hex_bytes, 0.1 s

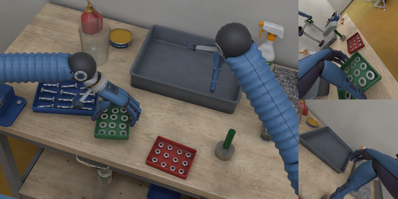R 271 826 838, 0 100 0, 31 0 95, 116, tips 15 -27 139, 23 111 142, 6 111 142, -11 111 137. L -31 1024 797, 0 100 0, -100 0 6, 108, tips 15 24 140, 23 -99 142, 6 -99 142, -11 -98 137. Camera 1105, 6 75 66, 100 -8 0

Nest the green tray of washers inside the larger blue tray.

8008008008008008000008008008008008008008008008008008008007AA84A7EF8067FE71C33D800800800800800800800800800800800800
